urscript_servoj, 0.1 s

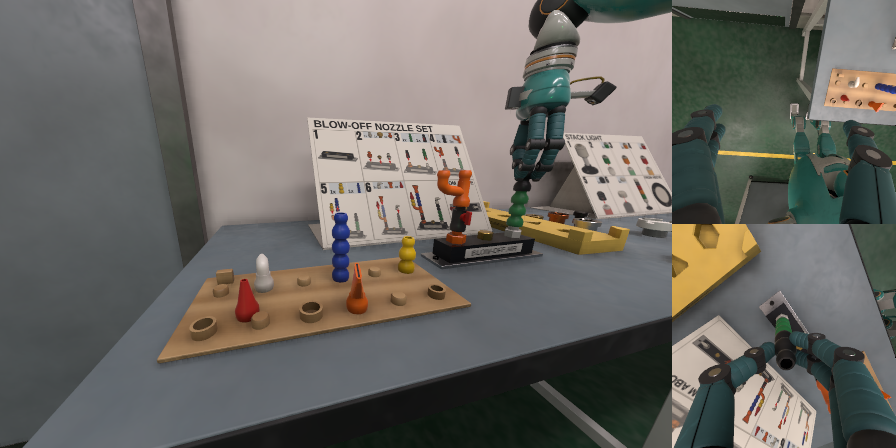R joints 89 96 -56 91 103 -97 -126, 483 -447 151, -2 4 -100, -83 56 4, 14, tips 0 -17 145, 12 14 146, -12 14 146. L joints 142 77 -83 92 -60 110 -40, 464 245 338, 0 0 -100, 0 -100 0, 126, tips 0 75 145, 12 -74 147, -12 -74 147. Torso joints 406. Base. Head -16 15. Camera 189 -25 163, 93 -26 -26, -27 -96 0
servoj([1.5614, 1.6759, -0.9729, 1.5956, 1.8056, -1.6862, -2.1933]) # right
rq_move(228) # right
set_thumb([0.000, -0.017, 0.145]) # right
set_index([0.012, 0.014, 0.146]) # right
set_middle([-0.012, 0.014, 0.146]) # right
servoj([2.4817, 1.3463, -1.4489, 1.6082, -1.0487, 1.9131, -0.6948]) # left
rq_move(0) # left
set_thumb([0.000, 0.075, 0.145]) # left
set_index([0.012, -0.074, 0.147]) # left
set_middle([-0.012, -0.074, 0.147]) # left
set_torso([0.406])
set_base([0.000, 0.000, 0.0000])
set_head([-0.2735, 0.2606])

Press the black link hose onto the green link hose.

servoj([1.5615, 1.6754, -0.9719, 1.5941, 1.8057, -1.6880, -2.1943]) # right
rq_move(255) # right
set_thumb([0.000, -0.013, 0.143]) # right
set_index([0.012, 0.010, 0.145]) # right
set_middle([-0.012, 0.010, 0.145]) # right
